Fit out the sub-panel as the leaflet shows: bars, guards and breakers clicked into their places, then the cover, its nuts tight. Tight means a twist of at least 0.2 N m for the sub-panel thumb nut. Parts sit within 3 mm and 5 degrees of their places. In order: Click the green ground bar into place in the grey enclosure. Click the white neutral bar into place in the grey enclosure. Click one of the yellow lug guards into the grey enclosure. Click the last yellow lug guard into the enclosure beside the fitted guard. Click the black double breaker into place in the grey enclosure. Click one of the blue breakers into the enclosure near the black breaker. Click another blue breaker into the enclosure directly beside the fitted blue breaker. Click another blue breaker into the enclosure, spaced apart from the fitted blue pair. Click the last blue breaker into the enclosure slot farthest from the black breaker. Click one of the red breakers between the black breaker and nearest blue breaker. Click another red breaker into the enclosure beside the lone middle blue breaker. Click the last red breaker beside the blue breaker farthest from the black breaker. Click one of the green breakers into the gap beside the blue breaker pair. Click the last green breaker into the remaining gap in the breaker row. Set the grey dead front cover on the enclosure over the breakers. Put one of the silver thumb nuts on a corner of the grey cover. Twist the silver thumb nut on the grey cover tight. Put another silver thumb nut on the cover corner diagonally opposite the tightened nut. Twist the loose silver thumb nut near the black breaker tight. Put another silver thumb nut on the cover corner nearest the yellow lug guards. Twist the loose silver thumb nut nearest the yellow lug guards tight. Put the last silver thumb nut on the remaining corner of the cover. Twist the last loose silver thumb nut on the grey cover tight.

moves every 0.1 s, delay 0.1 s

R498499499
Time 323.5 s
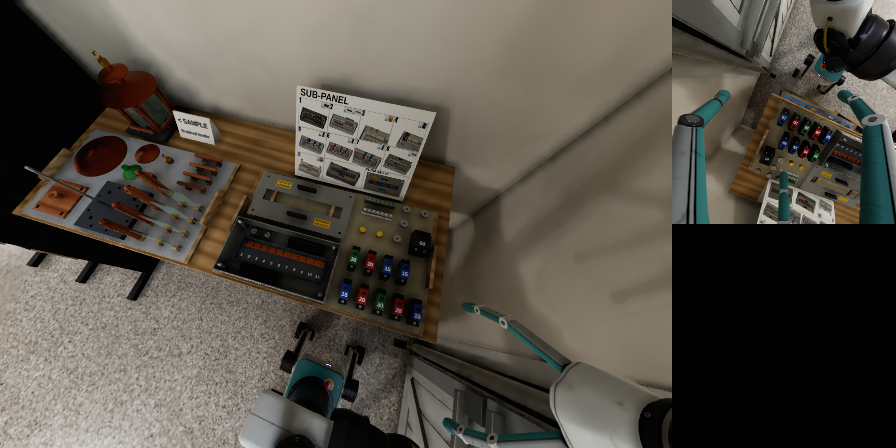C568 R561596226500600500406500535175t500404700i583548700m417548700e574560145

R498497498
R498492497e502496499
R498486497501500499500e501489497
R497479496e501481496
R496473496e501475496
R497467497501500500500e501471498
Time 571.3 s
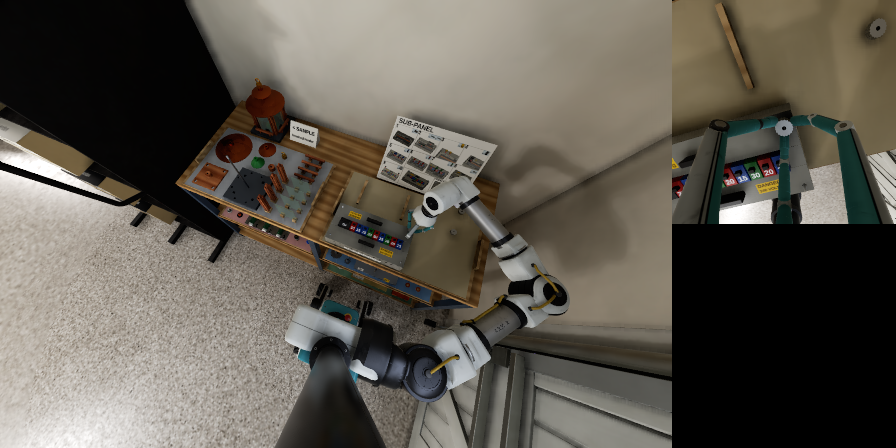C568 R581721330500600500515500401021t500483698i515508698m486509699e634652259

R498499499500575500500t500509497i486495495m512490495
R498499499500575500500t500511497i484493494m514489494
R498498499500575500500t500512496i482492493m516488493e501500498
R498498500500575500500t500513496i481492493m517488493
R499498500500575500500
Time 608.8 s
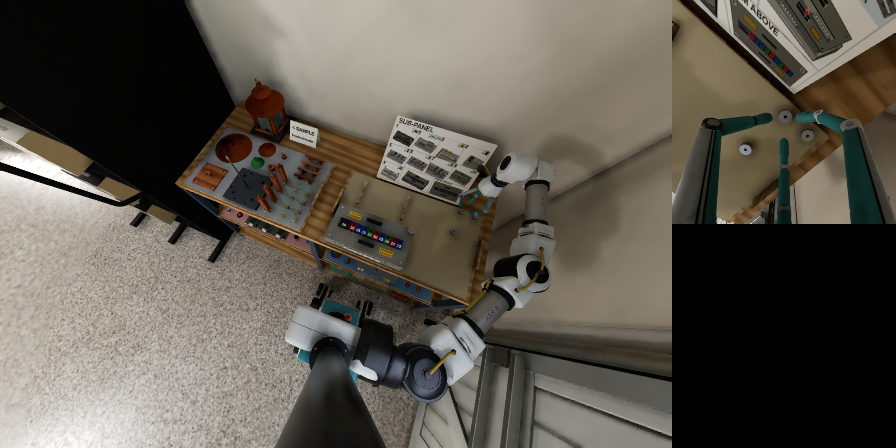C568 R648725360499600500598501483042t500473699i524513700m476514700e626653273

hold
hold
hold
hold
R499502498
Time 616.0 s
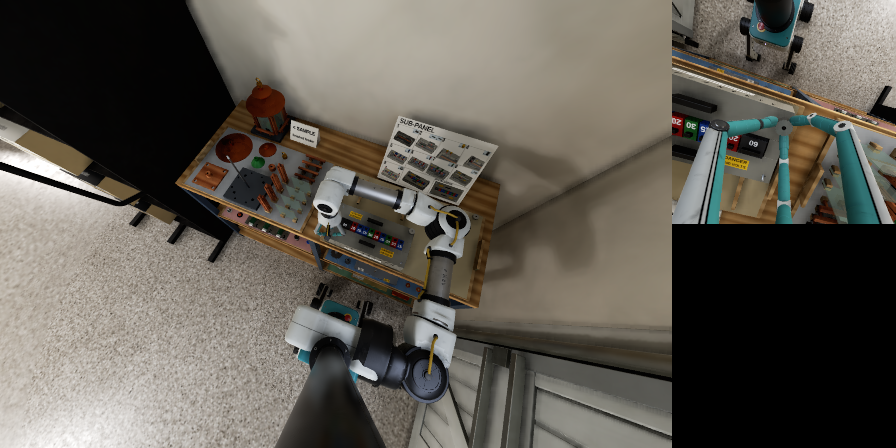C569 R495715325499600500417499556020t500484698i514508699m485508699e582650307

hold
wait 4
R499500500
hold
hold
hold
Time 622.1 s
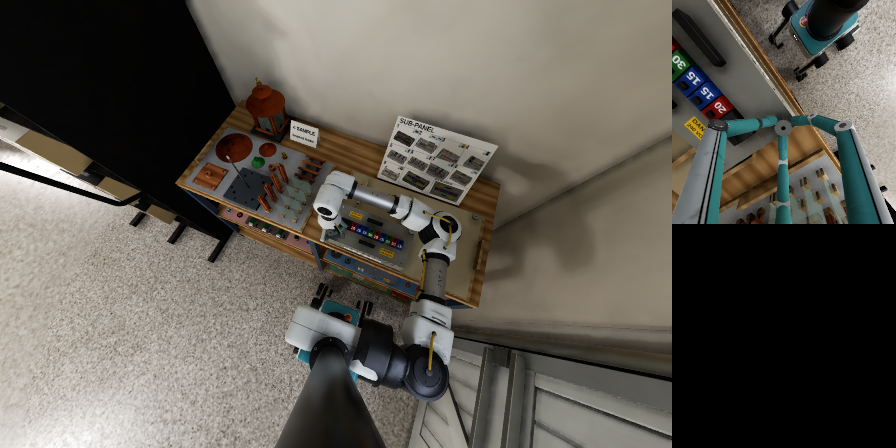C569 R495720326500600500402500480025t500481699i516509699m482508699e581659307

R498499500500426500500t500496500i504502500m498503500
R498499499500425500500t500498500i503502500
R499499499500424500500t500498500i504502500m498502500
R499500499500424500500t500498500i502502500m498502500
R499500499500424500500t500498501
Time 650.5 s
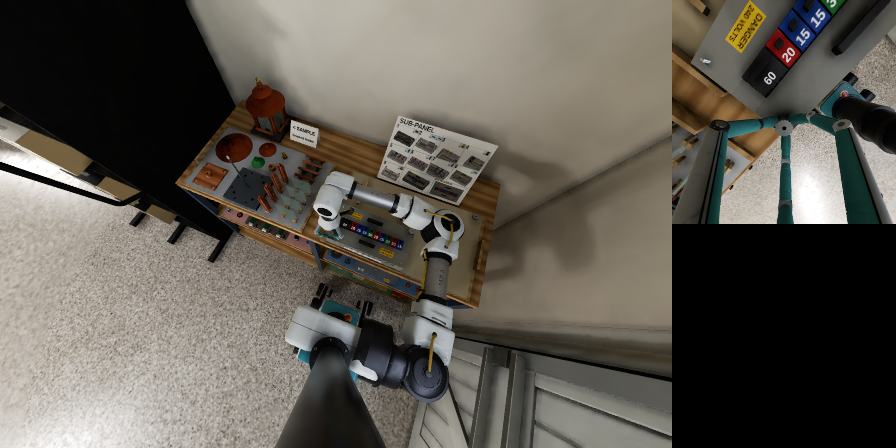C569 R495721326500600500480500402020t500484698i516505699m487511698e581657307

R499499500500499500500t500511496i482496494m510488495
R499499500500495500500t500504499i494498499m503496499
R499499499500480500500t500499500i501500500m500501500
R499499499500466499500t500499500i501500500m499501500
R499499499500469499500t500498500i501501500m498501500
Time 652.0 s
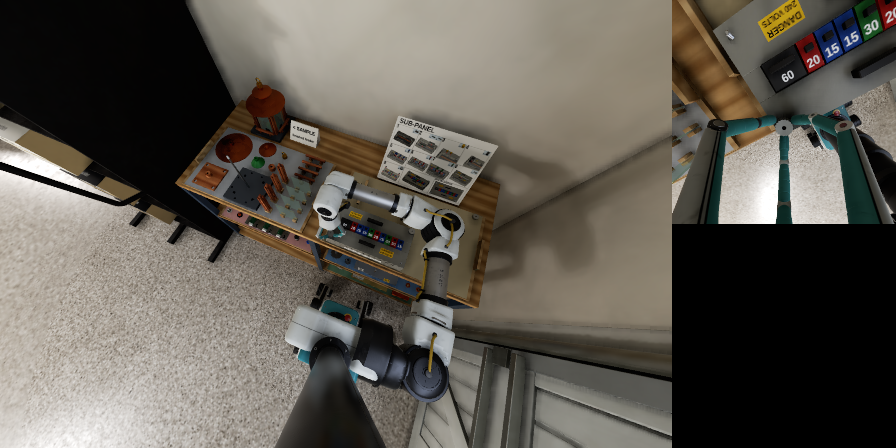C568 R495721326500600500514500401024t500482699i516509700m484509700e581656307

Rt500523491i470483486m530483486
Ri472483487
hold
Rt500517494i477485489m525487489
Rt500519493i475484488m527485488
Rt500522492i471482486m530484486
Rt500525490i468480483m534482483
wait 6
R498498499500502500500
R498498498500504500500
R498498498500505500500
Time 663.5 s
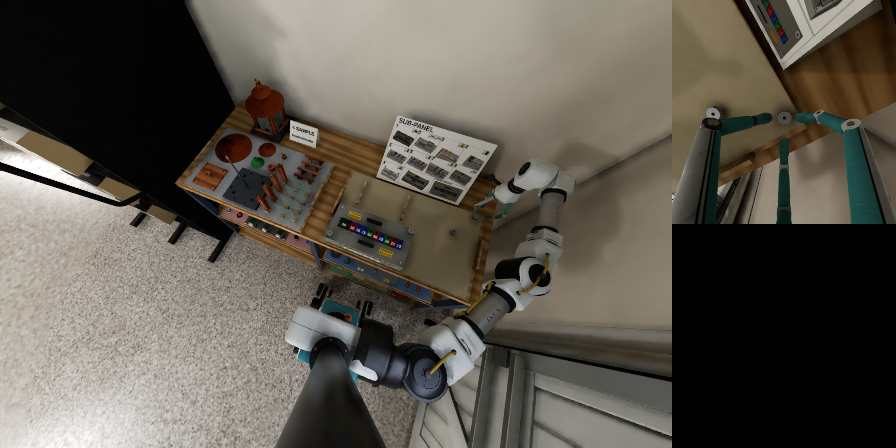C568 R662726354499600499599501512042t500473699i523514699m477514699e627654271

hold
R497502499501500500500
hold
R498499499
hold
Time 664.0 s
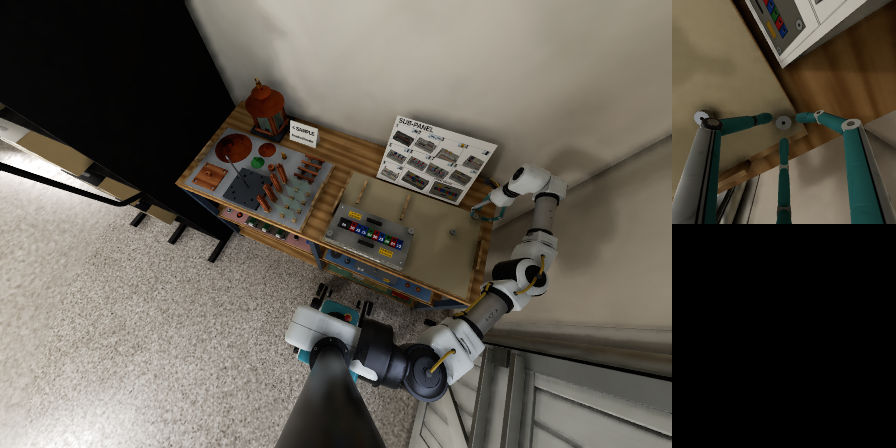C568 R662730354500600500599500512042t500473699i523514699m477514699e627655271

hold
R498501498
R498504497
R499508497500500499500
R499511497
R499510498
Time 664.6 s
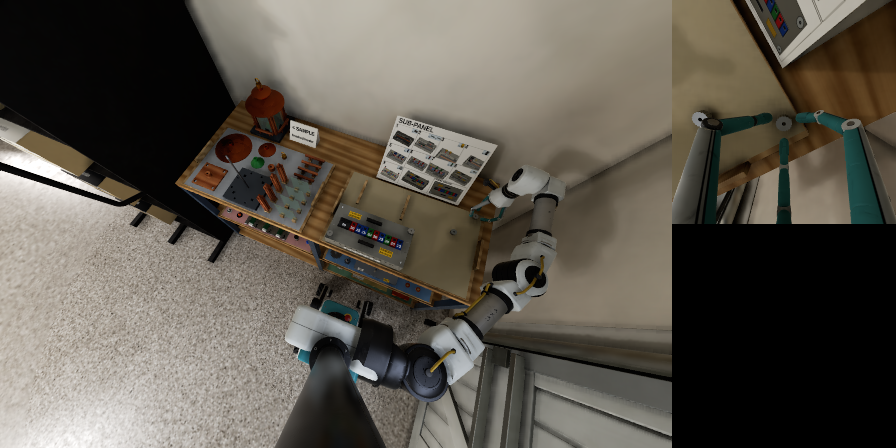C568 R662732353500600500599500512042t500473699i523514699m477514699e627656270

R498508499
R498505499
R498503499
hold
hold
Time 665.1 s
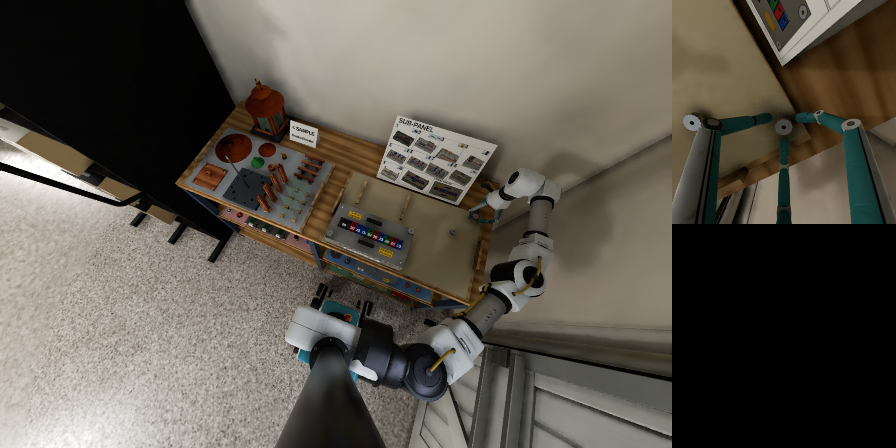C568 R662735353500600500599500512042t500473699i523514699m477514699e627657270

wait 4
R498498498
hold
hold
R498498498
hold
hold
hold
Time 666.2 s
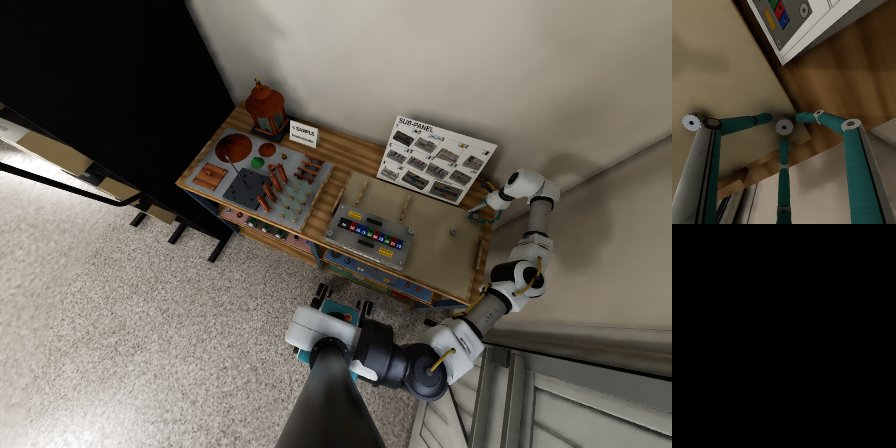C568 R662735353500600500599500512042t500473699i523514699m477514699e627658270

Rt500505500i496497500m504498500
Rt500511500i491495500m509495500
Rt500511500i491494500m509494500
Rt500501500i500499500m500499500
Rt500504498i495497498m505497498
Rt500509496i488493495m511494495
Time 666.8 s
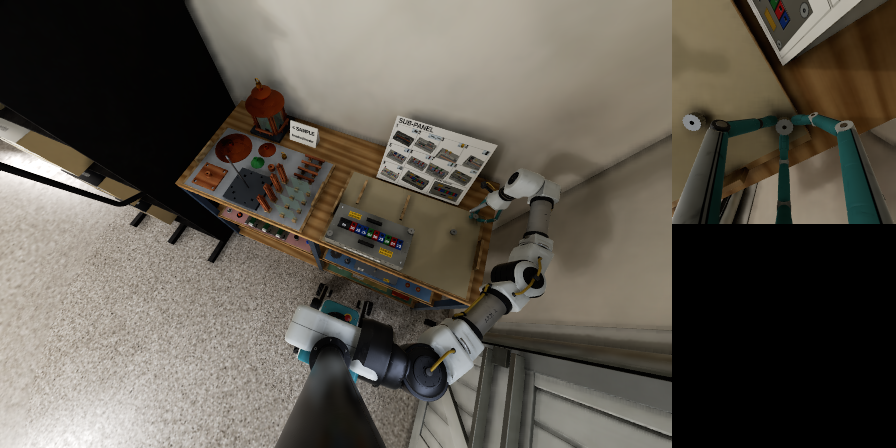C568 R662735353500600500599500512025t500482700i517510699m484509699e627658270

R498498499t500515496i481489494m518490494
Rt500513496i482490494
hold
Rt500509498i485491495m513493496
Rt500508498i486491495m513494496
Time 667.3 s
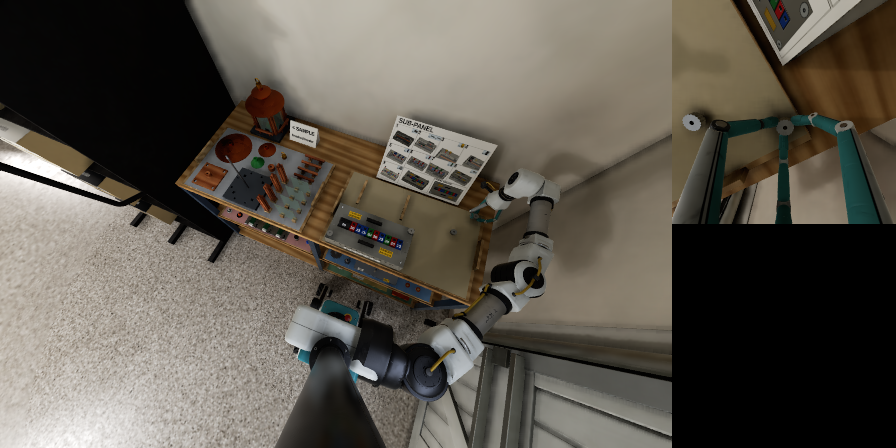C568 R662735353500600500599500512021t500485698i516509699m485508698e627658270

hold
Rm514494495
hold
hold
hold
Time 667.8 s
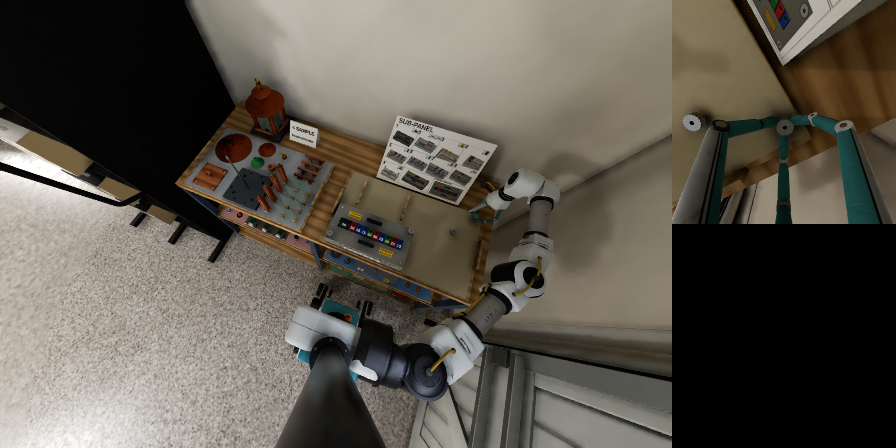C568 R662735353500600500599500512021t500484699i516509699m485508699e627658270

R498497499
R498490499
R498481499
R498468498
R498456498
R494444499500499500500m514495495
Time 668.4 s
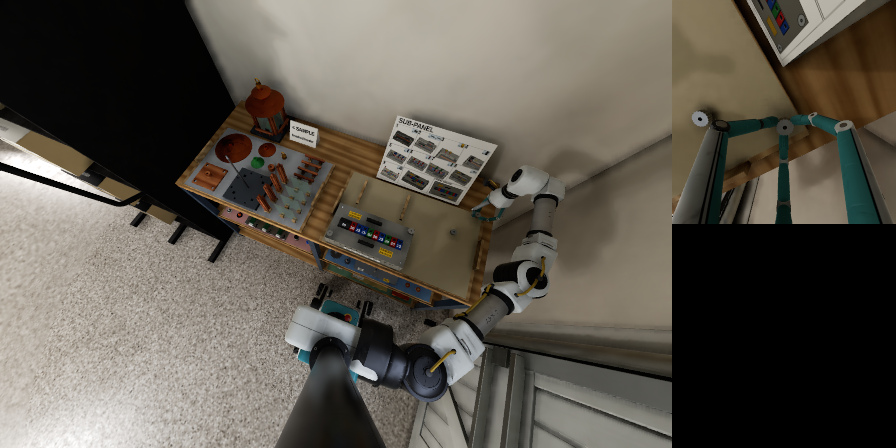C568 R662727353500600500599500512021t500484699i516509699m485508699e628654269

R487438500500498500500
R468444501500494500500
R450456501499489500500
R435471501499481500500i484493494
R428483501499475500500
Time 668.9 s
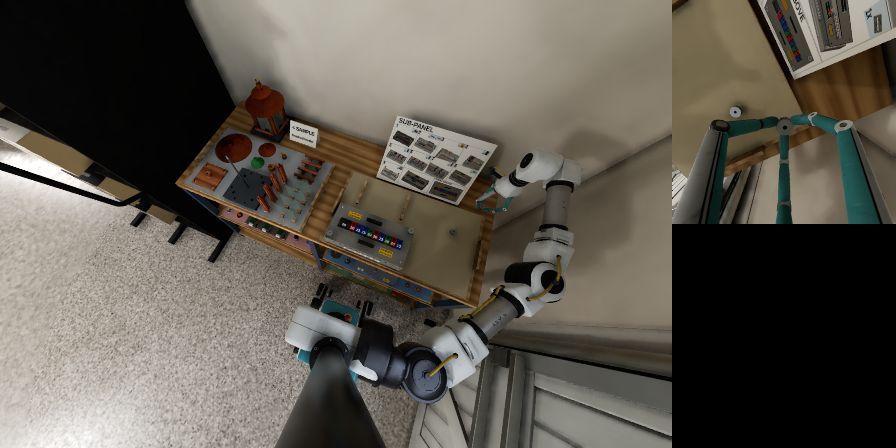C568 R650708354500600500597500523021t500484699i516509699m485509698e630646267

R424490502500471501500t500510497i482492494m515493495
R423494502500470501500t500511496i481491493m517492494
R422497502500469501500t500513496i479489492m519491493
R422498503499469501500i479488491m520491492
R422499503499469501500t500507498i485492494m514495495
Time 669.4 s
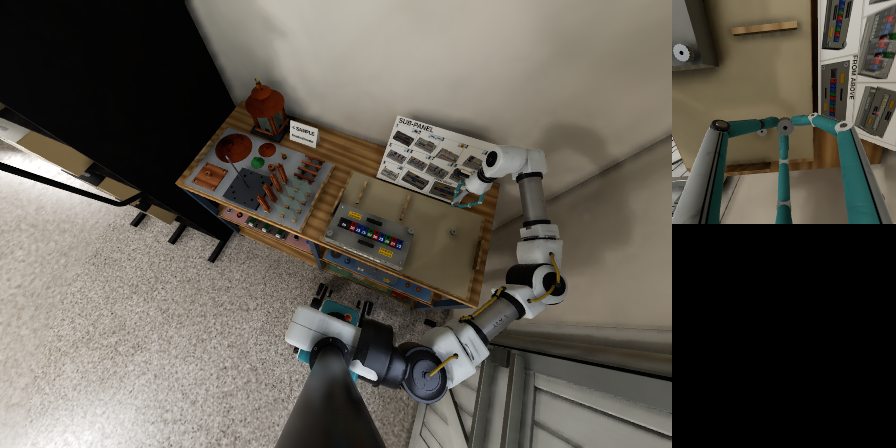C568 R620706355501600500580499560021t500485698i516509699m485508698e629647267

R422498503499468501500e488500518
R423499502500468500500
R423498502500468500500i484492494
R422499502500469501500
R423499502500469501500
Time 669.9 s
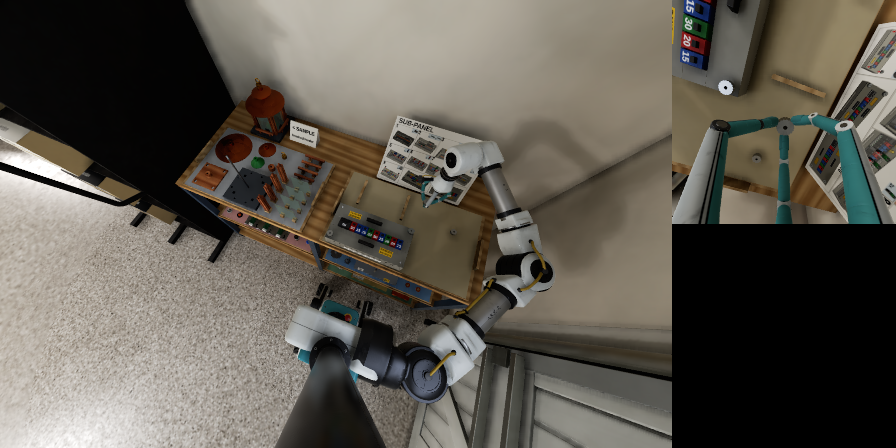C568 R590706356501600500547500588021t500484698i516509699m485509698e624647276

R423499502500469501500
R423498502500469500500
R422498503500468500500
R422498503500468500500
R423499503500469501500
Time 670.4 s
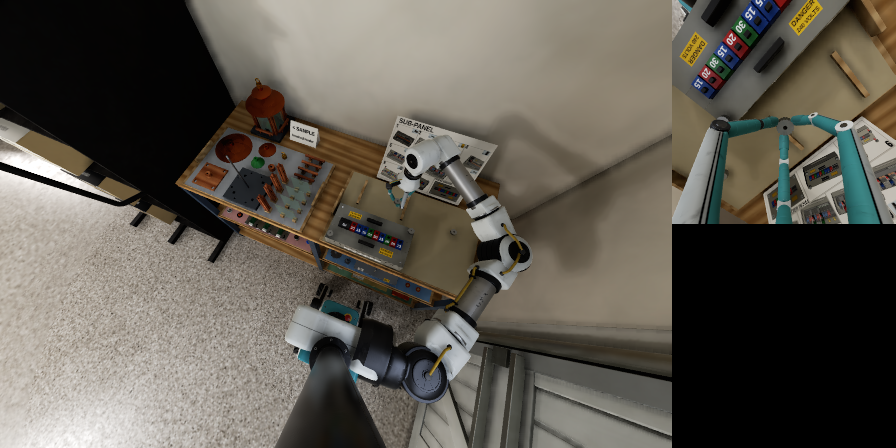C568 R559706357501600500505500600021t500484698i516509699m485509698e613647288

R423499502500469501500
R423499502500469501500
R423500502500469500500
R423502502500470500500
R425505502500473500500
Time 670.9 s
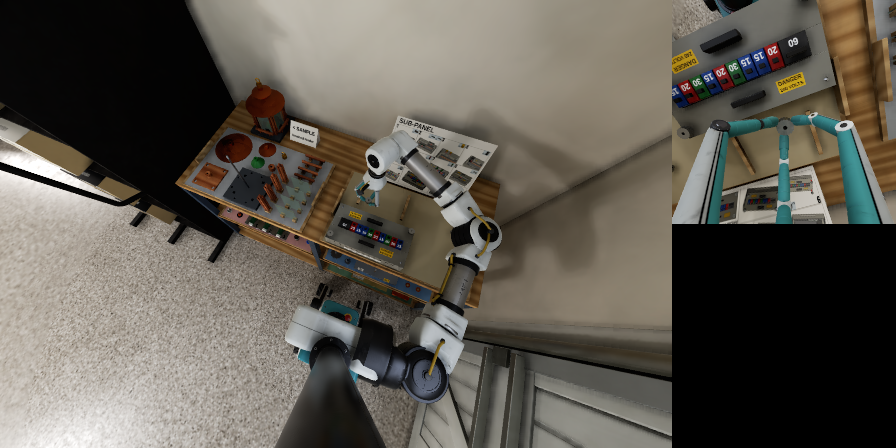C569 R529706358500600500463500593021t500484698i516509699m485509698e595647301

R433510502501480500500
R444515502501487500500
R462519501
R478520500500497501500
R490515499
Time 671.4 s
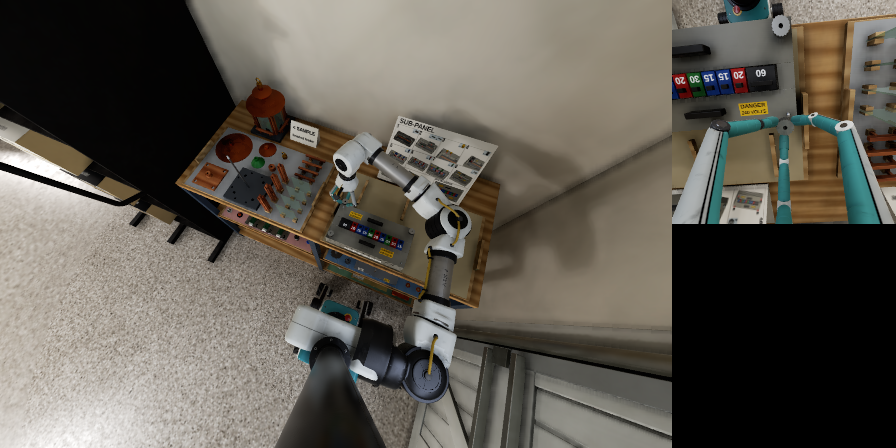C569 R510713359500600500446500584021t500484698i516509699m485509698e581649307

Rm515496495
R498503499
hold
hold
hold
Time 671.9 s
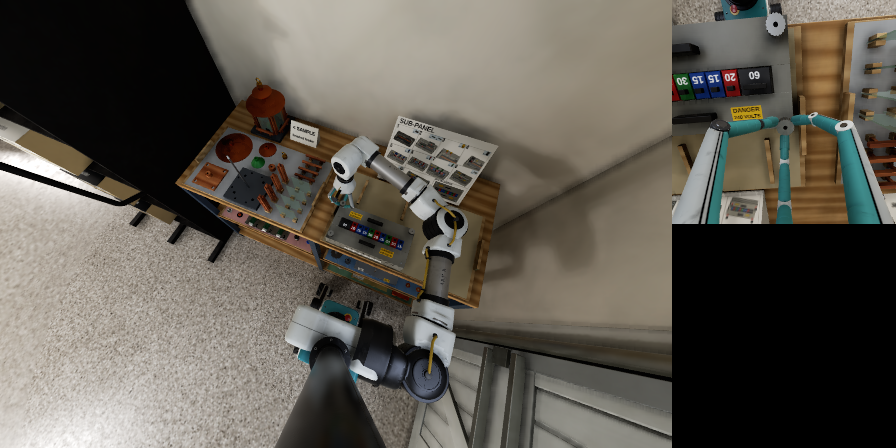C569 R509715359499600500446500584021t500484698i516509699m486509698e581651307

hold
hold
R499499500
hold
Ri483493493m514494495
hold
R499499499
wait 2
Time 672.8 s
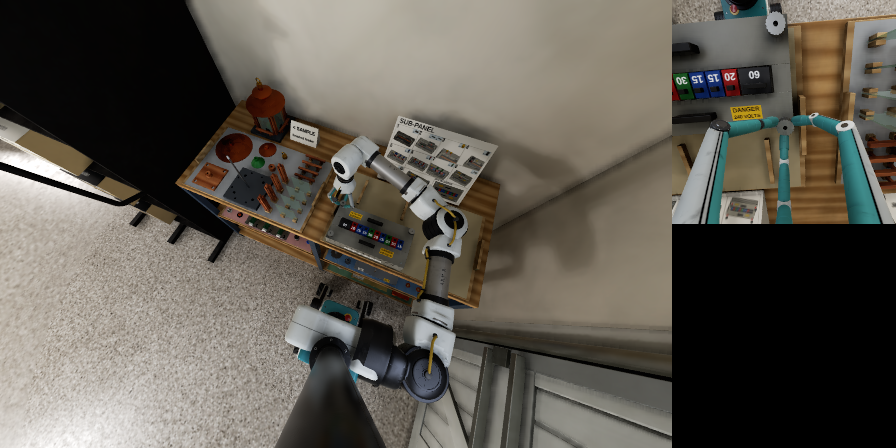C569 R509715359499600500446500584021t500484698i516510698m485509698e581651307

R500502499501498499500
R501505499501496499500
R501507499501496499500
R500508500500497499500
R499507500
R499507500
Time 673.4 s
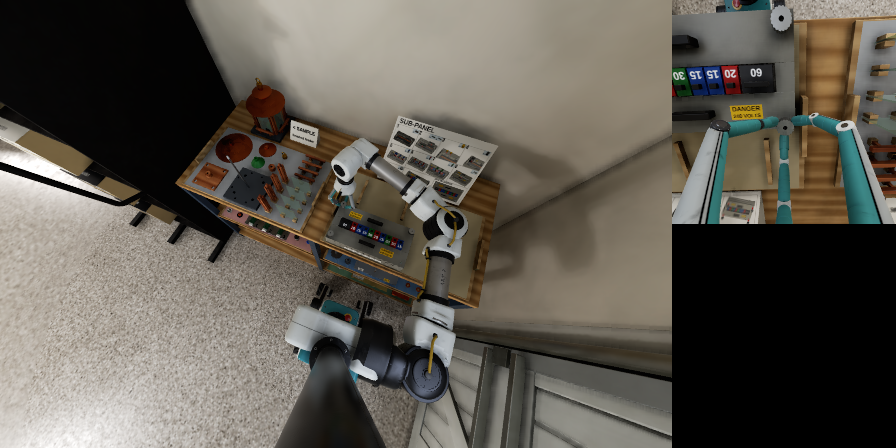C569 R510718359501600500442500582021t500484698i516510698m485509698e581652307

R499506499
R499504499t500506498i483491494m515495495
R499502499
hold
R499500499t500507499i482491494m516495495
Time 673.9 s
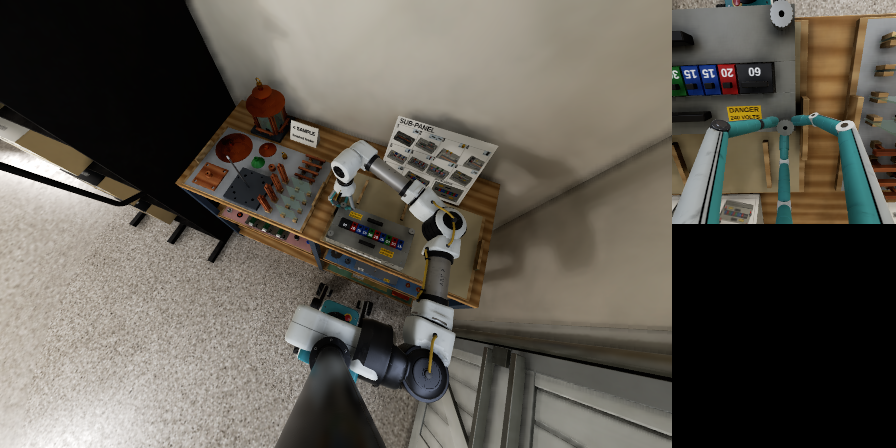C569 R510720359501600500442500582021t500485699i516510698m485509698e581653307

hold
Rt500507498
Rt500509497i480490493m518494494
R499500499500504500500t500512496i477488491m522492492
R499500499500523500500
R499500499500546500500
R499500500500563500500i477490491m521491492
R499500500500571500500i476492491m519488492
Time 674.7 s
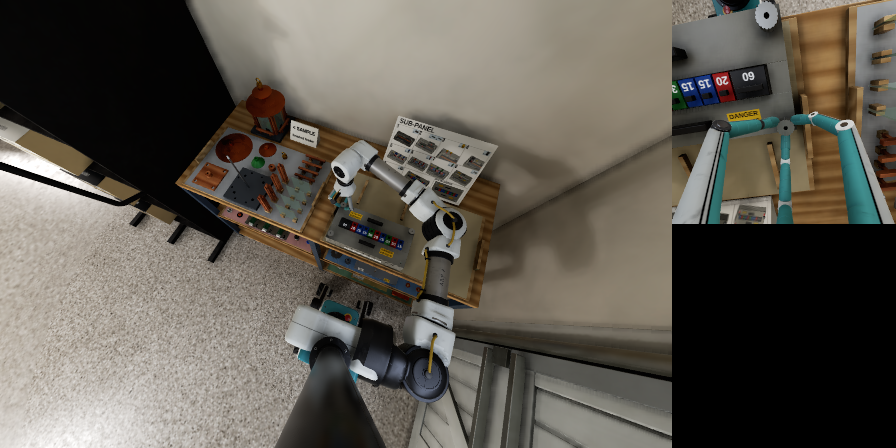C569 R510720359501600500468500595021t500485698i517508698m488512698e581653307

R499500500500574500500m516487493
R499500500500575500500
R499500500500576500500i475493491m516487493
R499500500500576500500
R500499500500576500500
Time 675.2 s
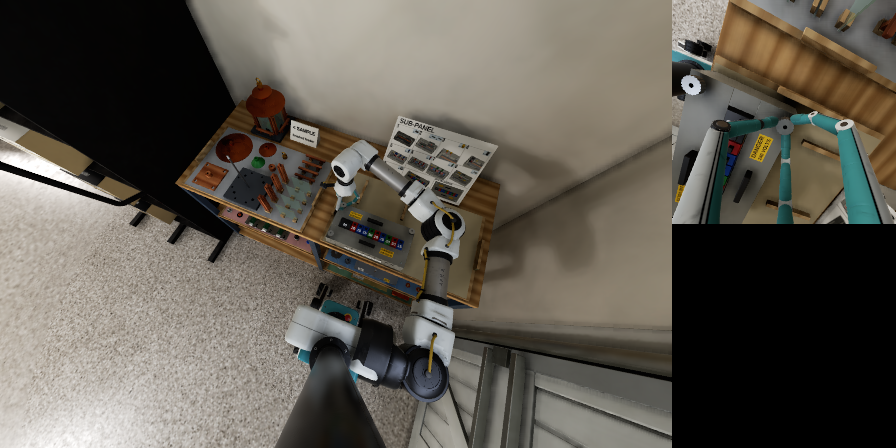C569 R510720359500600499564501577021t500484699i516508698m487510698e581654307

R500499500500576499500
R500499500500576499500
R500500500500576499500t501513495i475494491
R500499500500576500500e500509499
R500499499500576500500
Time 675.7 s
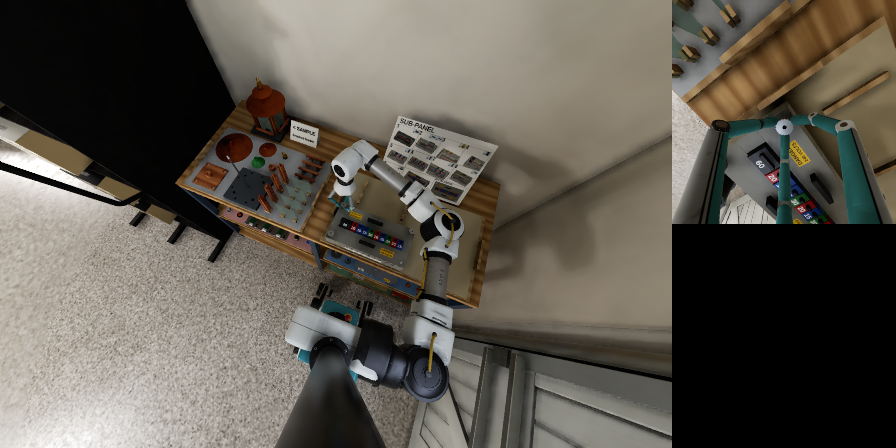C569 R510720359500600499599500484020t500483699i515509698m487509698e581656307

R500499499500576500500t501514496i478492492
R500499499500576499500
R500499499500576499500
R500499499500576499500t501514496i480491493
R500499499500576500500
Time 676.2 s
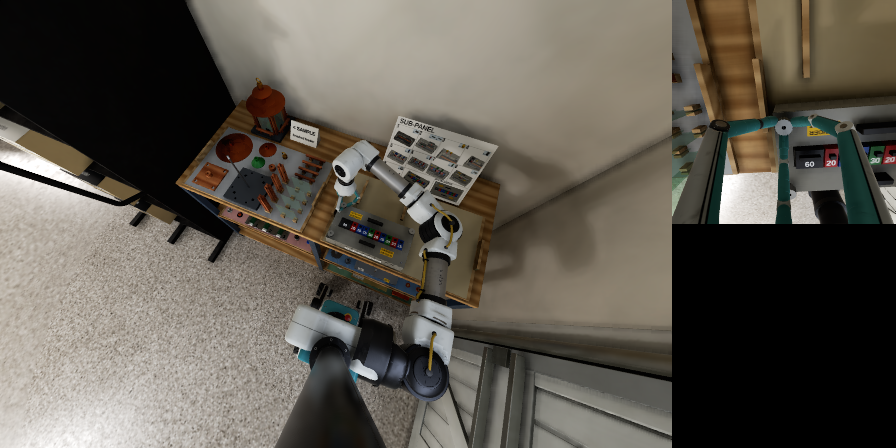C569 R510720360499600500536500407020t500483699i513510698m485508698e581659307

R499499499500576500500
R499499499500577500500
R499499499500576500500i481490492m519489492
R499499499500576500500
R499499499500576500500e497510500
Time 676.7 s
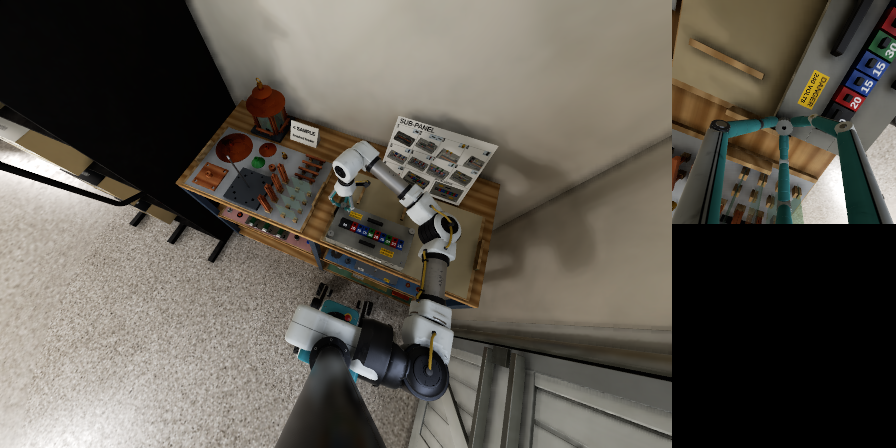C569 R510720360499600501437500422020t500484699i514510698m485508698e581661306

R499499499500576500500
R499499499500576500500
R499499499500576500500t501513496i481489492
R499499499500572500500
R499499499500553500500
